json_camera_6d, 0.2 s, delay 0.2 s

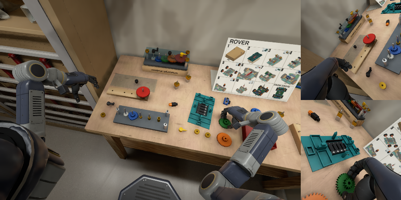R 391 110 728, 0 57 82, -17 -81 57, 40, tips 15 19 124, 23 74 125, 6 75 125, -10 40 63, -21 40 57. L -293 -35 660, 0 57 82, -60 65 -46, 90, tips 15 6 124, 24 -99 125, 7 -99 125, -10 -40 66, -21 -39 59. Base. Head 12 55. Camera 685, 0 -57 -82
{"right": {"position": [0.391, 0.110, 0.728], "rotation": [-0.986, 0.138, -0.095, -0.167, -0.808, 0.565], "gripper": 0.040, "thumb": [0.015, 0.019, 0.124], "index": [0.023, 0.074, 0.125], "middle": [0.006, 0.075, 0.125], "ring": [-0.010, 0.040, 0.063], "little": [-0.021, 0.040, 0.057]}, "left": {"position": [-0.293, -0.035, 0.660], "rotation": [0.797, 0.498, -0.343, -0.605, 0.653, -0.456], "gripper": 0.090, "thumb": [0.015, 0.006, 0.124], "index": [0.024, -0.099, 0.125], "middle": [0.007, -0.099, 0.125], "ring": [-0.010, -0.040, 0.066], "little": [-0.021, -0.039, 0.059]}, "base": [0.000, 0.000, 0.000], "head": [0.209, 0.961]}

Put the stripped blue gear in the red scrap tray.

{"right": {"position": [0.391, 0.109, 0.726], "rotation": [-0.986, 0.138, -0.095, -0.167, -0.808, 0.565], "gripper": 0.041, "thumb": [0.015, 0.019, 0.124], "index": [0.024, 0.074, 0.125], "middle": [0.006, 0.075, 0.125], "ring": [-0.010, 0.041, 0.066], "little": [-0.021, 0.039, 0.060]}, "left": {"position": [-0.293, -0.035, 0.660], "rotation": [0.797, 0.498, -0.343, -0.605, 0.653, -0.456], "gripper": 0.090, "thumb": [0.015, 0.005, 0.124], "index": [0.024, -0.100, 0.125], "middle": [0.007, -0.100, 0.125], "ring": [-0.010, -0.040, 0.066], "little": [-0.022, -0.039, 0.059]}, "base": [0.000, 0.000, 0.000], "head": [0.208, 0.959]}
